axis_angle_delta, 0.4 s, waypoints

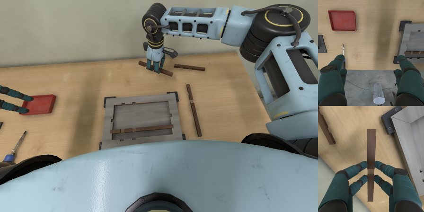R 515 -32 104, 2 0 -100, -88 48 -1, 10, tips 19 -13 130, 19 13 130, -19 12 131, -19 -14 130. L 286 418 258, 0 0 -100, 0 -100 0, 112, tips 19 66 131, 19 -66 131, -19 -66 131, -19 66 131. Base. Head -6 66. Camera 112 -4 555, 40 -4 -91, -10 -100 0

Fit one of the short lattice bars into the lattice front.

right position: -7.1 6.8 0.4; rotation: -0.01 0.00 1.00 29.7; gripper: 0.0; thumb: 0.0 1.3 -0.6; index: 0.0 -2.1 -1.0; middle: 0.0 -2.1 -1.1; ring: 0.0 2.1 -1.0
left position: 0.0 0.0 0.0; rotation: 0.54 -0.84 -0.03 0.1
base: 0.0 0.0 0.0
head: 0.2 -0.1
